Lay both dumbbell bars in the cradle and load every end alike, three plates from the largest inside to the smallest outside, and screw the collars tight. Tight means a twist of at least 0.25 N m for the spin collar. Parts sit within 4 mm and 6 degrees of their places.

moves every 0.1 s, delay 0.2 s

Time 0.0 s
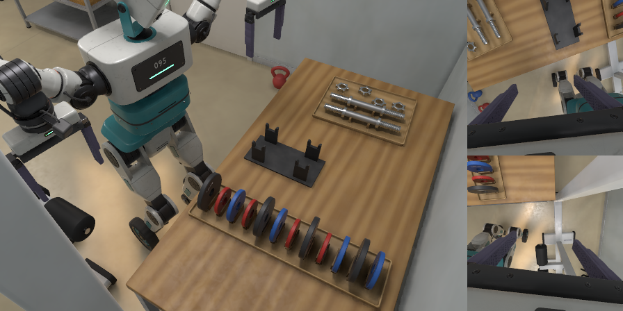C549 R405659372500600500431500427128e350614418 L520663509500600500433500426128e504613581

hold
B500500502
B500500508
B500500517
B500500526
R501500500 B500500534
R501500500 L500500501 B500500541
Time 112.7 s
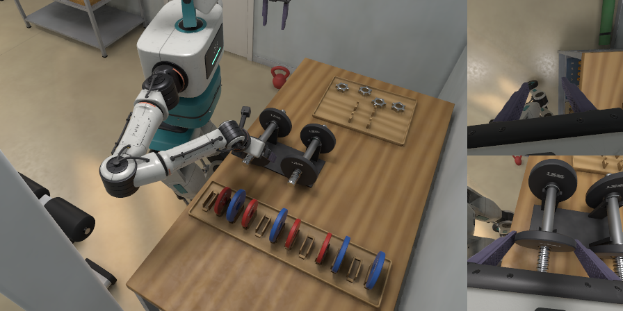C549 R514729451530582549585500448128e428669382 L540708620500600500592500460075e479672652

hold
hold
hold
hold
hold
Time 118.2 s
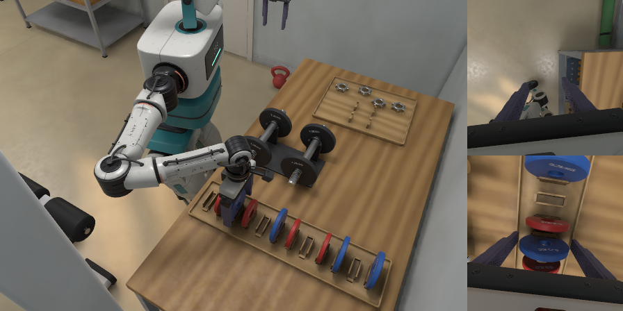C549 R497735399499600500450500413118e425669382 L540708620500600500592500460075e480673652

R500500500500500499460
R500500500500500500460
hold
R500500500500500500460
R500500499500500500490
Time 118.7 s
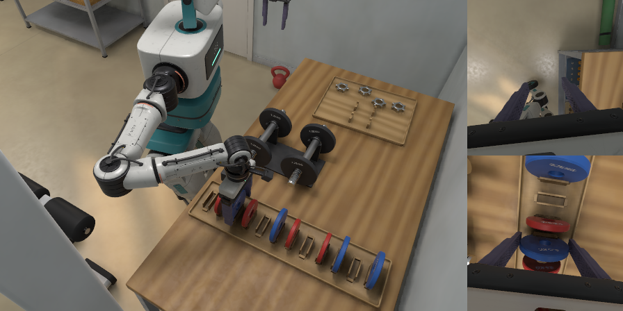C549 R497735399500600500450500413103e424669383 L540708620500600500592500460075e480673652

R500500500500500500490
R500500500500500500490
hold
hold
hold
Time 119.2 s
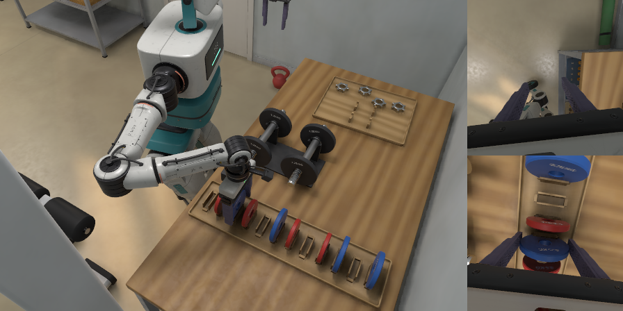C549 R497735399500600500450500413103e424669383 L540708620500600500592500460075e480673652

hold
R500492500
R500483500
R501472500
R501464500
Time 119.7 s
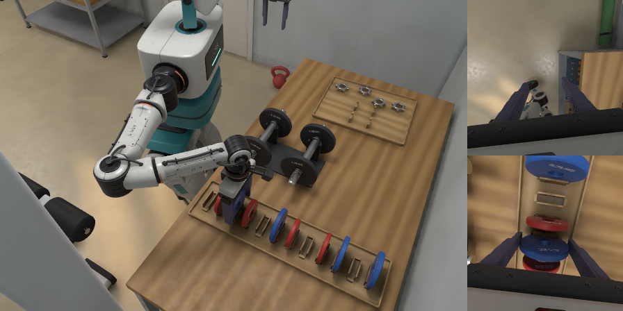C549 R497732399500600500450500413103e424669383 L540708619500600500592500460075e480673652

R501462500
R500465501
R500466500
R501465500
R502465502
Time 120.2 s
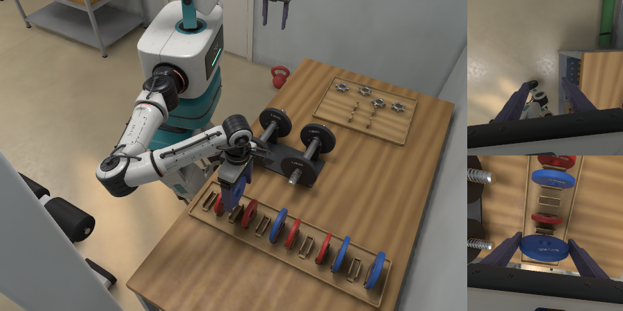C549 R497714399500600500450500413103e428668382 L540708620500600500592500460075e480673652

R503467506
R505472512500496500500
R508478519500492500500e518486499 Le500500501
R512484528500488500500e521481501
R516490536500484500500e527482502 Le500500500
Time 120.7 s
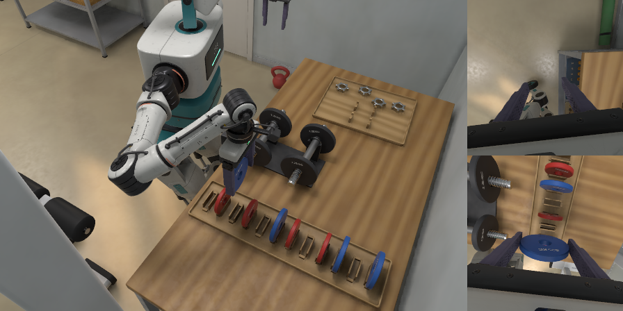C549 R500698404500600500456500410103e437664381 L540708620500600500592500460075e480673652

R518494541500482500500e532484503
R520496544500481500500e536484505
R519498545500481500500e538485507
R519498545500482500500e539485510
R520498545501482500500e539486513
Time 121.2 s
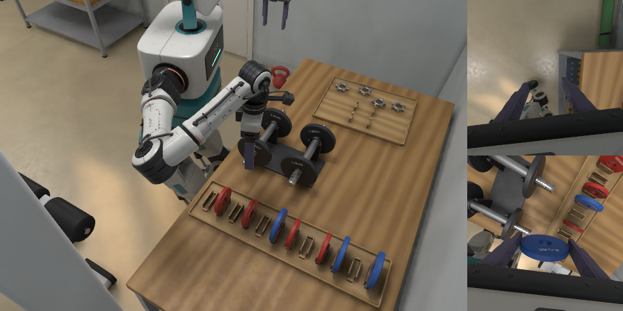C549 R510696426500600499488499401103e455654383 L540708620500600500592500460075e480672652

R520499544501482500500e540488516
R520498544501482500500e540489519
R520498544500482499500e539489522
R520498544500481499500e538490525
R519497544501481500500e537491528
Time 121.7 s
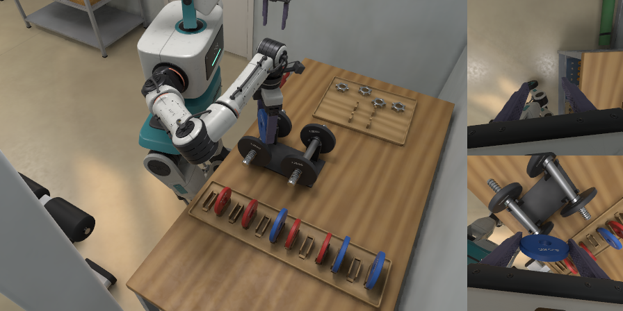C549 R521696450500600500523500403103e478648393 L540708620500600500592500460075e480672652

R519496544501482500500e535493530
R518497544500482499500e533494532
R518497543500482499500e530495534
R518497543500482500500e528496536
R519497544501482500500e526497538
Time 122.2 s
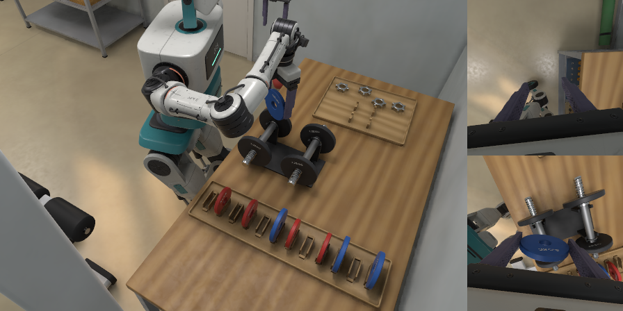C549 R532696475500600499556500417103e498644411 L540708620500600500592500460075e479672652

R520497544501482499500e523498540
R519500542500482499500e520500539
R517504538500483499500e517502536
R513511528501487500500e512506526
R508518517500492500500e508510514
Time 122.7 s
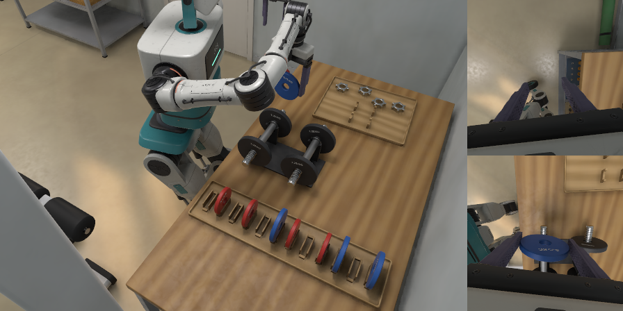C549 R543697498500600500581500442103e511644433 L540708620500600500592500460075e479672652

R504524507500496499500e505512503
R500528501e503513496
R498530496e502515492
R498530495e501515493
R497530496e501515494
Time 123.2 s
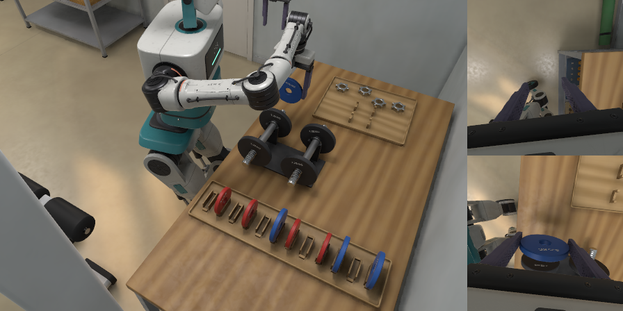C549 R545712503500600500586500448103e514651435 L540708620500600500592500460075e479672652

R497529497e501515495
R497524497e501511496
R498517498e501508498
R499507500e500504499
R499500500e500501500
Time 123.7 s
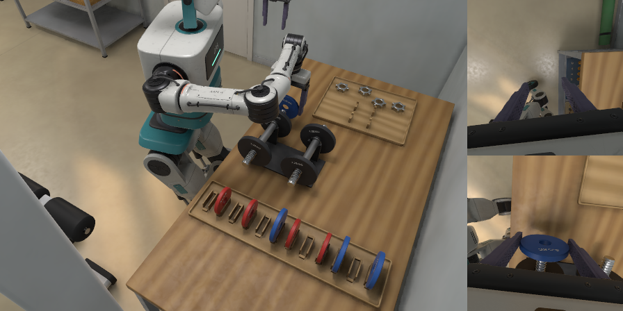C549 R544727501500600500586500448103e514659432 L540708620500600500592500460075e479672652

Re500499500
R500497500
hold
hold
hold
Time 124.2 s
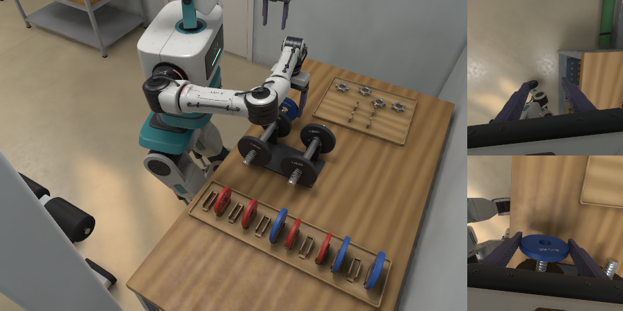C549 R544728501500600500585500448103e515659432 L540708620500600500592500460075e479672652

R499498498
R498499497
R497499496
R497498496
R497497495
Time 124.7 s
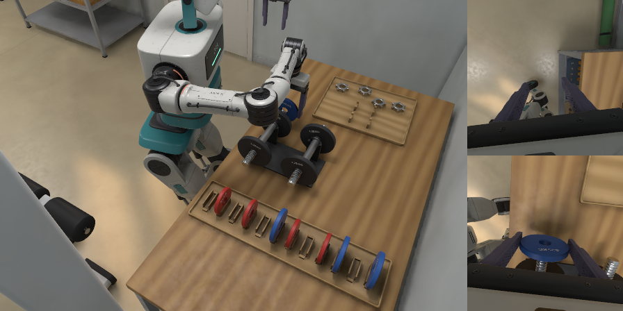C549 R543729500500600500585500448103e514660431 L540708620500600500592500460075e479672652

R497497495
R497498495
R497498495
R497498495
R497497496
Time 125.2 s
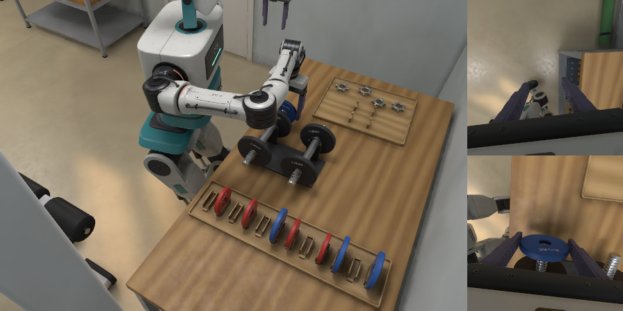C549 R541729497500600500585500448103e513660428 L540708620500600500592500460075e479672652

R497497496
R497498495
R497498494
R497498495
R497498495
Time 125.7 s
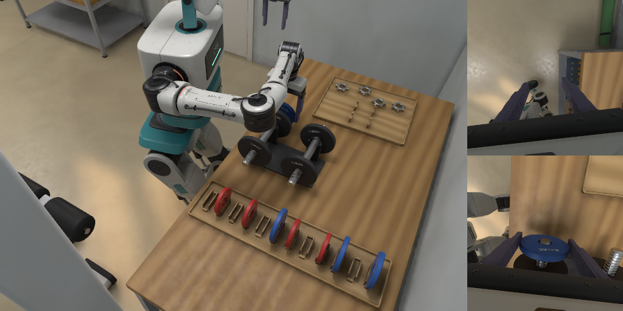C549 R540729494500600500585500448103e512660425 L540708620500600500592500460075e479672652

R497497495
R497497495
R497497496e497496496
R497498496e497496496
R497497495e498498496
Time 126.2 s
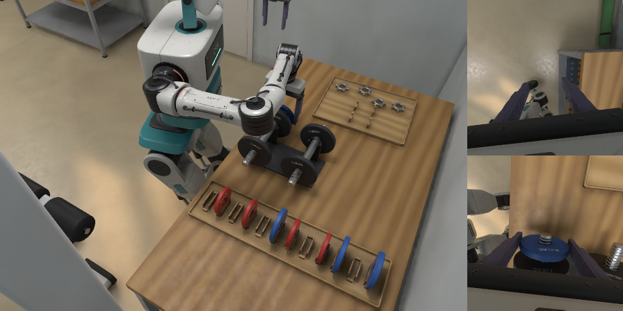C549 R538729492500600500585500448103e510660422 L540708620500600500592500460075e480673652

R497497495e498499495
R497498495e497499496 Le500502499
R497498496e497499496
R496497496e497499496
R496497495e498498497
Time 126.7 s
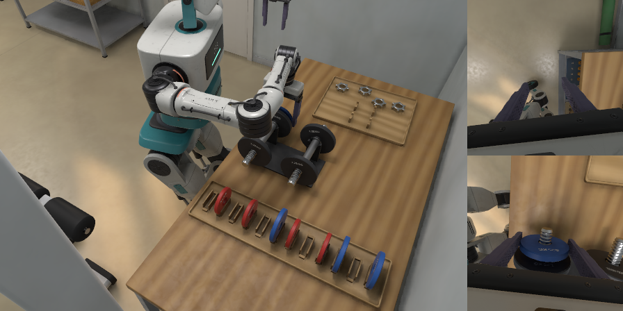C549 R537729489500600500585500448103e509660420 L540708620500600500592500460075e480673652

R497498495e498499496
R498498496e498499496
R497498496e497499496
R498498497e498499497
Re499499499
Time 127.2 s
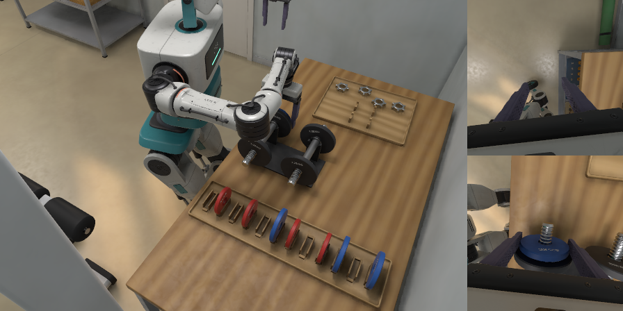C549 R535729487500600500585500448103e507659417 L540708620500600500592500460075e479672652

R500497500
hold
hold
hold
R499500500500500500514
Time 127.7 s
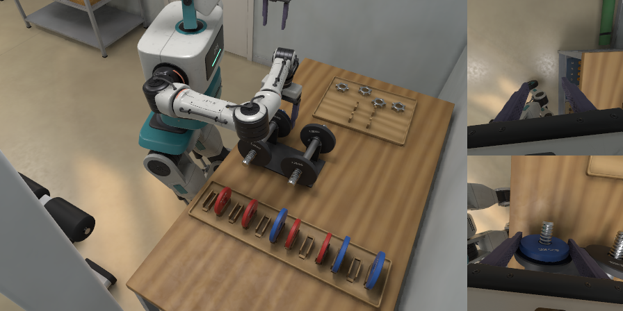C549 R535728486500600500585500448103e507659417 L540708620500600500592500460075e480673652

R499500500500500500513
hold
hold
hold
hold
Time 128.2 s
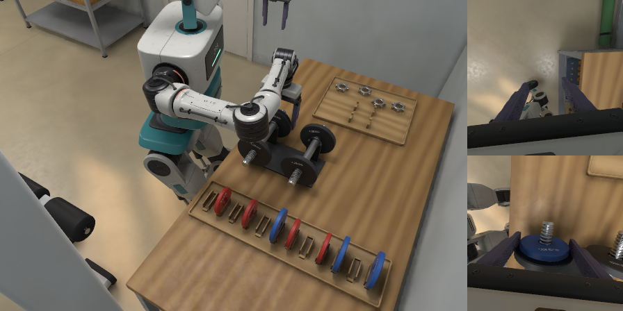C549 R535728486500600500585500448116e507659417 L540708620500600500592500460075e480673652

hold
hold
hold
hold
R501493501
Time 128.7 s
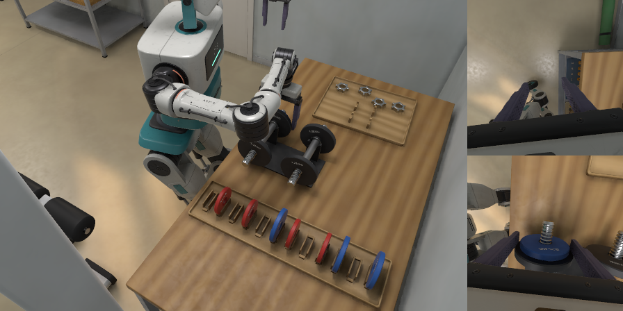C549 R535728486500600500585500448116e507659417 L540708620500600500592500460075e480673652

R501486502
R501481502
R501478501
R501472500
R499466500e497481502
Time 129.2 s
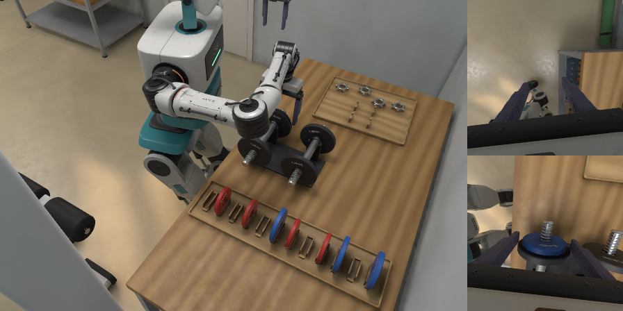C549 R535721487500600500585500448116e507656418 L540708620500600500592500460075e480673652

R499463498e496479502
R500465494500501500505e494482499
R500475483500507501500
R499487471500513501500
R498495462500516500500
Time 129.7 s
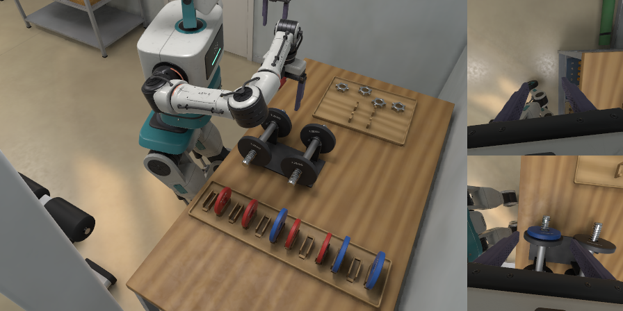C549 R535703483500600500583500444116e504647416 L540708620500600500592500460075e479672652

R497499458500517500500
R496501457499518500500
R496502457499518500500e474503474
R497501457500518500500e473502476
R498500458500518501503e474504479
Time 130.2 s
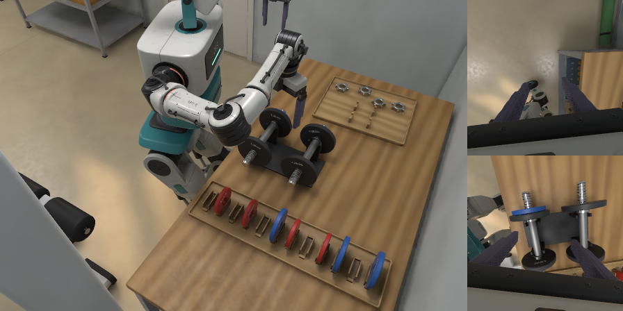C549 R533702461500600500560500420121e490649401 L540708620500600500592500460075e479672652

R498501457499518501500
R498501456499518500500
R498501457500518500500
R497502457500518500503
R498502457499518500494
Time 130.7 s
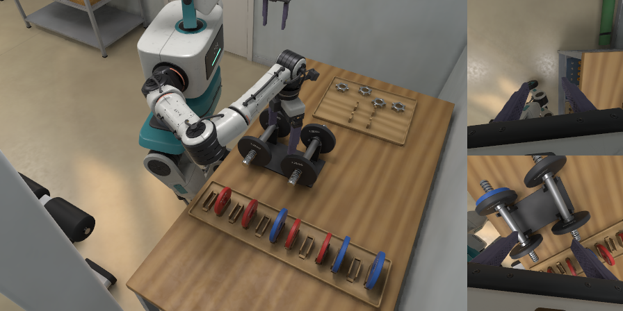C549 R531702437500600501529501404124e475652390 L540708620500600500592500460075e479672652

R498501458499518500500
R498501458499518500500e480502492
R497501458499518501504
R497500457500518500500
R497500457500518500500
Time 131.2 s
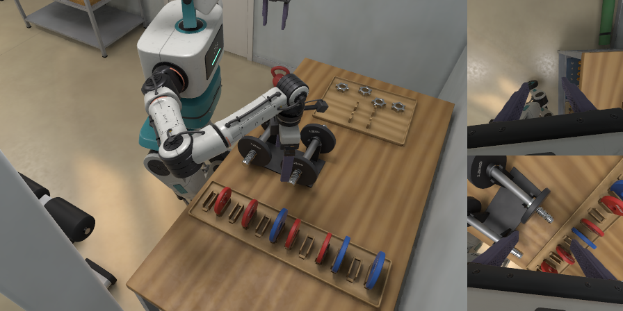C549 R530703413500600500494500400118e464655385 L540708620500600500592500460075e479672652

R498500456499518500500
R500501457499518500500
R500504461499518500500
R498508466499516500500
R498516475499511500500
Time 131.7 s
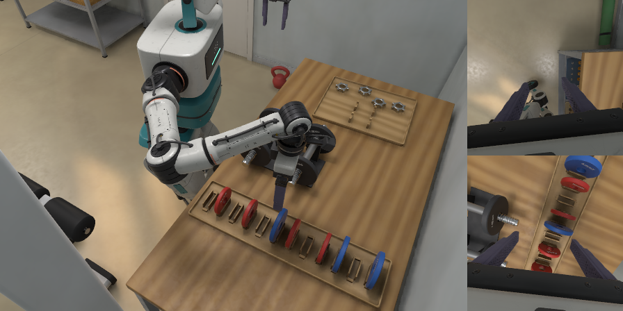C549 R529704390500600501460501408118e458658383 L540708620500600500592500460075e479672652

R499523484499505500500
R499529492
R500533498e493507498
R500533499500500499500e494506499 Le502503499
R501531499e496507499
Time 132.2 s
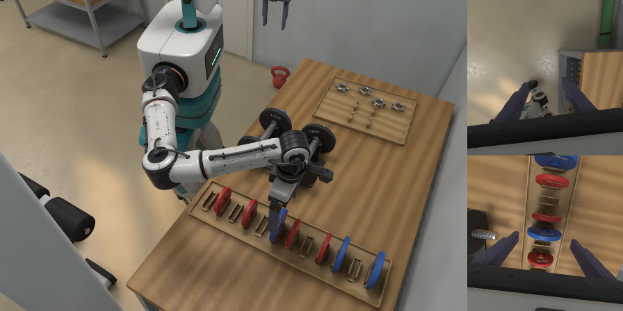C549 R528717382499600500451500413118e455662382 L540708620500600500592500460075e479672652

R501527500e498507499
R500522500500500500500
R500517501
R500513501
R500511500
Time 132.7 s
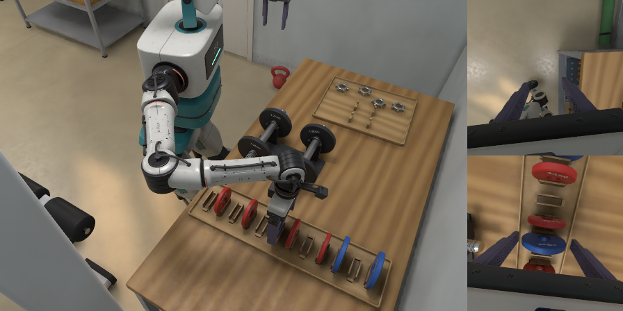C549 R528731382500600500450500413118e454665381 L540708620500600500592500460075e479672652

R499510500
R499506500
hold
hold
R500500500500500500460
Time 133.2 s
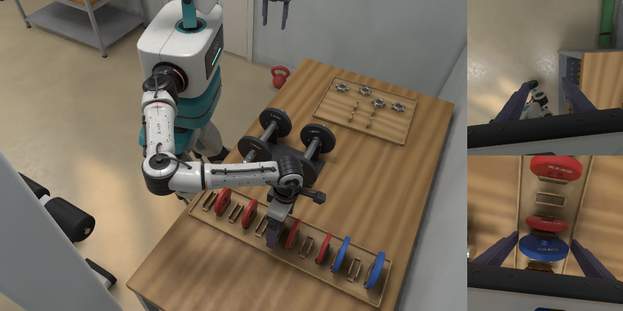C549 R528735382500600500450500413118e453666381 L540708620500600500592500460075e479672652

R500500500500500500460
R500500500500500500460
R500500499500500500460
R500500499500500500490
R500500499500500500490
